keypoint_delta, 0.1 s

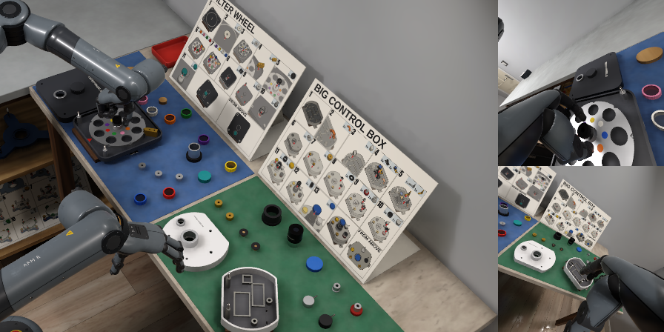R -115 1107 811, 0 100 0, 94 0 35, 96, tips 17 -13 122, 29 106 123, 6 107 125, -18 107 121. L -256 1256 1389, -1 100 0, 92 1 -39, 22, tips 16 -20 124, 26 -73 125, 6 -44 73, -13 -41 64. Base. Camera 2180, 6 71 70, 100 -8 0

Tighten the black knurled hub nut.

R500500500 L500500500506500503495500497t500500500i500500500m500500502r500501503 B500500500
